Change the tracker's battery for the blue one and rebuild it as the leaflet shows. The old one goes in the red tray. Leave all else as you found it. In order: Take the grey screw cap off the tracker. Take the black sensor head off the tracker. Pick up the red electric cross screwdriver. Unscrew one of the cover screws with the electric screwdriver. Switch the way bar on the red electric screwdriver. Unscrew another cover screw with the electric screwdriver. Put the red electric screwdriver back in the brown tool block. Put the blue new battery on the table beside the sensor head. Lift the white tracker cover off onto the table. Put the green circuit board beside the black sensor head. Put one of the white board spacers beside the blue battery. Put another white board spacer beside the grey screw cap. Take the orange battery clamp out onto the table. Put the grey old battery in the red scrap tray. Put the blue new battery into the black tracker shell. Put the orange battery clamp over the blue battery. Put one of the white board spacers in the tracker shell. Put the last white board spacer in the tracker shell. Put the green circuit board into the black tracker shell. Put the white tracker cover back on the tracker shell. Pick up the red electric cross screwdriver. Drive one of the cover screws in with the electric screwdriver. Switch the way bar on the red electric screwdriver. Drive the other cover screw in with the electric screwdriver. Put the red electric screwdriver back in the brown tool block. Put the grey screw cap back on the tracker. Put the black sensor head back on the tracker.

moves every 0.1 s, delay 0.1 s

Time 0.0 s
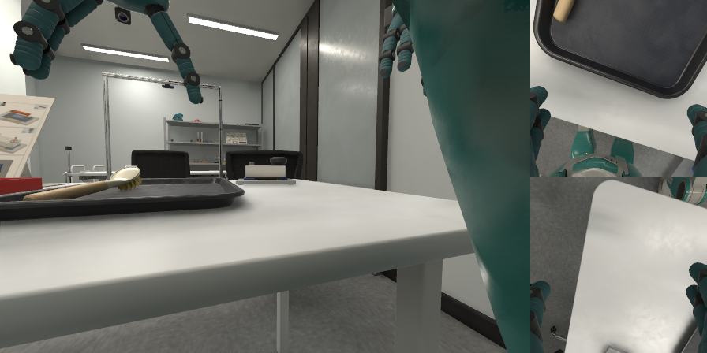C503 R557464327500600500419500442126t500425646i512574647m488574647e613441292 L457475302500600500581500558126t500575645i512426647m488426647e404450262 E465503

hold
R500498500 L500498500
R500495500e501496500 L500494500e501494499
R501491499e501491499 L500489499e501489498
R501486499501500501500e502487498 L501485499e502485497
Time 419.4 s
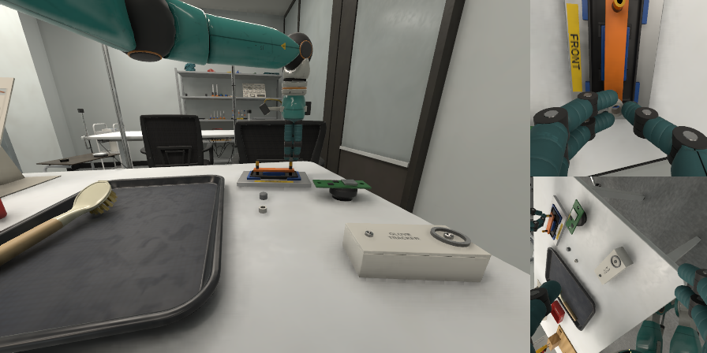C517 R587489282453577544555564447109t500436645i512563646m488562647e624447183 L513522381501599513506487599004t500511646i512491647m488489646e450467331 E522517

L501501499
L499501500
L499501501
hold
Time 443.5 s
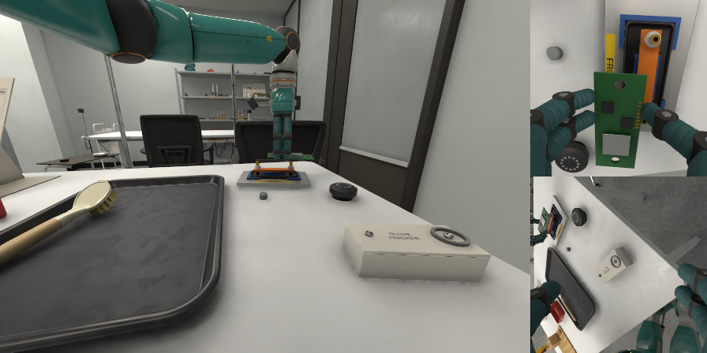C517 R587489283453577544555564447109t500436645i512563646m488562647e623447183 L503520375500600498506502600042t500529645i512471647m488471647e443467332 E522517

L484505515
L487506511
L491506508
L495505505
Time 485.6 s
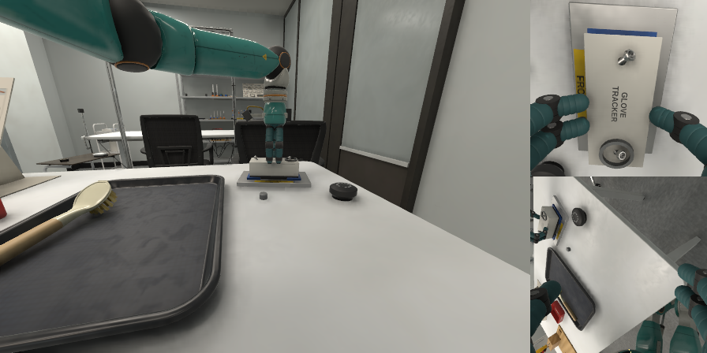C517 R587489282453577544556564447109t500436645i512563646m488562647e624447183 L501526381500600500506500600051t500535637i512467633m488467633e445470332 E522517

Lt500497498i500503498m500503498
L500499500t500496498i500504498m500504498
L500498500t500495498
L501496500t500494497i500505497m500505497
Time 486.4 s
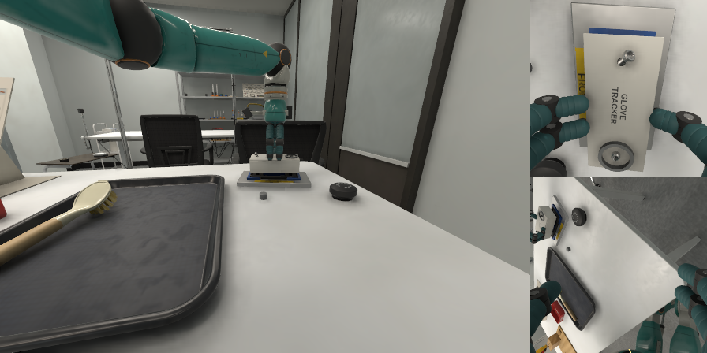C517 R587489283453577544556564447109t500436645i512563646m488562647e624447183 L502524381500600500506500600051t500536634i512468632m488468631e445469332 E522517

L500494500
L500494500
L500496500t500495499
Li500504499m500504499
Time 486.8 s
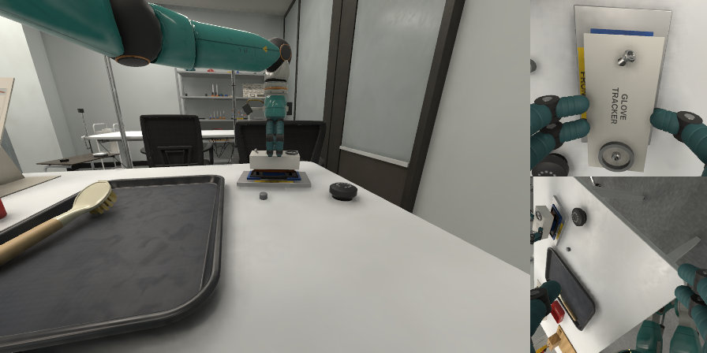C517 R587489282453577544556564447109t500436645i512563646m488562647e624447183 L502522381500600500506500600051t500536634i512468631m488468631e445468332 E522517

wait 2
Lt500494499
L499501500498500500500m500505498
L499502500497501500500t500493498i500506498m500506498
L500502500
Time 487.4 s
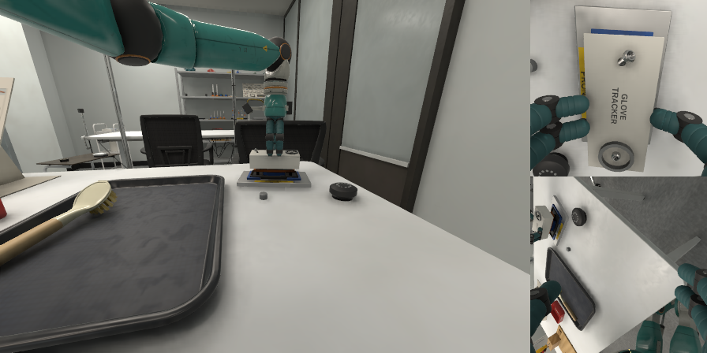C517 R587489282453577544556564447109t500436645i512563646m488562647e624447183 L501522381500600498506502600051t500536634i512468631m488468631e446468332 E522517

L501502500498500500500
L500502500497500500500
L500502500497500500500
L499502500498500500500
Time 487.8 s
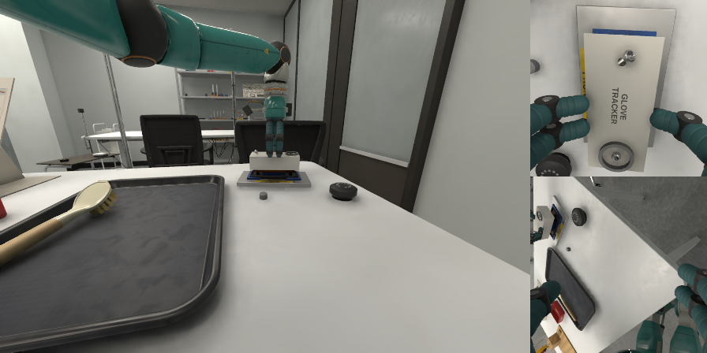C517 R587489283453577544556564447109t500436645i512563646m488562647e624447183 L501523381500600494507506600051t500536634i512468631m488468631e449468331 E522517

L500502500498500500500
L500502500
L500502500
L499503500
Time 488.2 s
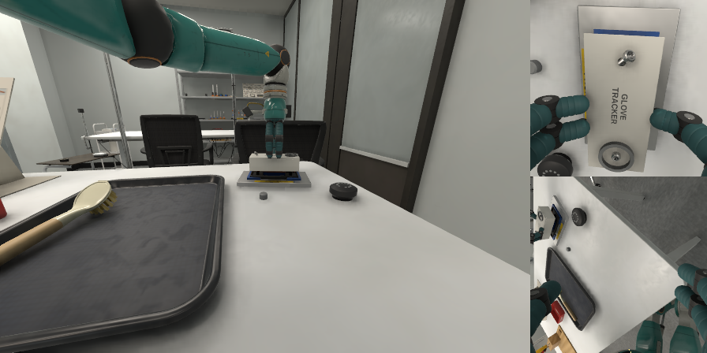C517 R587489283453577544556564447109t500436645i512563646m488562647e624447183 L501524381500600492507508599051t500536634i512468631m488468631e450469331 E522517

hold
hold
hold
hold
L500499501
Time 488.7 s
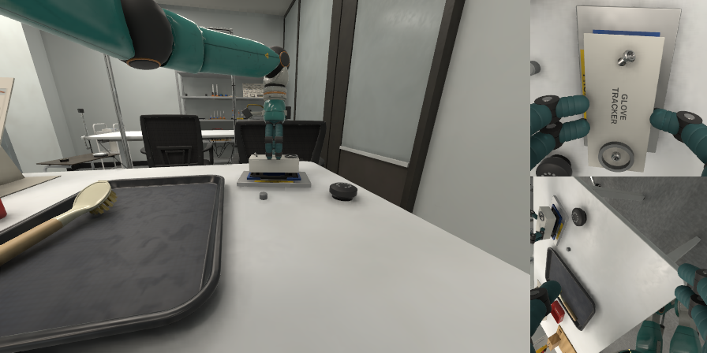C517 R587489282453577544556564447109t500436645i512563646m488562647e624447183 L501525381500600492507508599051t500536634i512468631m488468631e450469331 E522517

hold
L501499500
L501499500
L501499500
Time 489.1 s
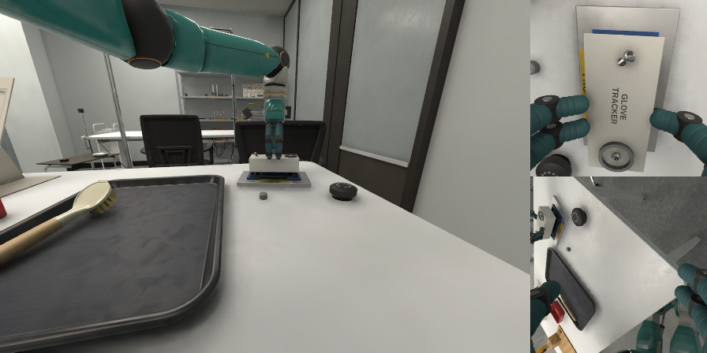C517 R587489282453577544556564447109t500436645i512563646m488562647e624447183 L501524381500600492507508599051t500536634i512468631m488468631e450469331 E522517

hold
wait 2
L500501500
L500502500
hold
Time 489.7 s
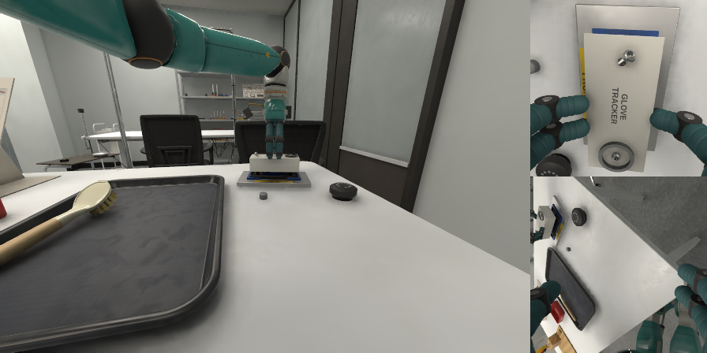C517 R587489282453577544556564447109t500436645i512563646m488562647e624447183 L502525381500600492507508599051t500536634i512468631m488468631e450469331 E522517

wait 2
L500500500
L500501500
hold
L500502500
hold
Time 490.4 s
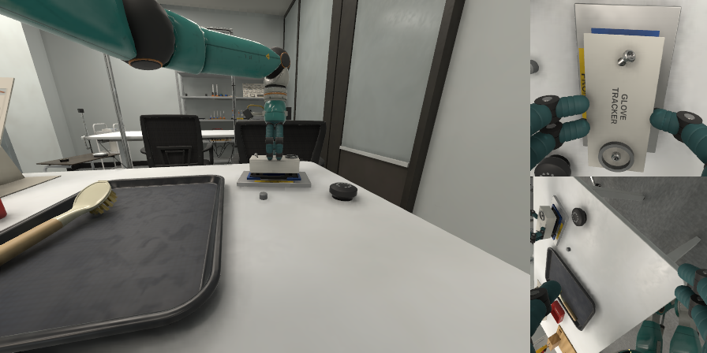C517 R587489283453577544556564447109t500436645i512563646m488562647e624447183 L501525381500600492507508599051t500536634i512468631m488468631e450469331 E522517

hold
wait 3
L499500500
L499501500
hold
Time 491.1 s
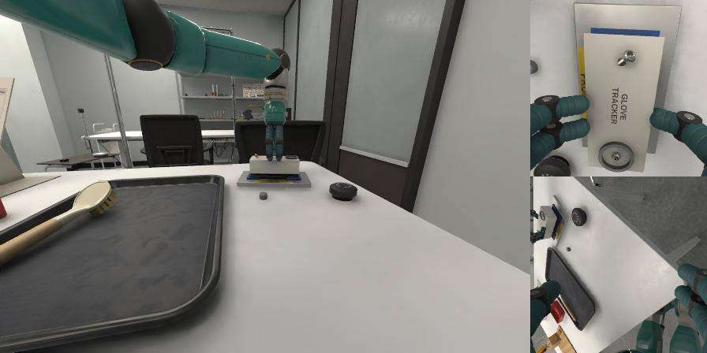C517 R587489282453577544556564447109t500436645i512563646m488562647e624447183 L501526381500600492507508599051t500536634i512468631m488468631e450470331 E522517

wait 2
L500499500
L500498500
L500497500
L501497500
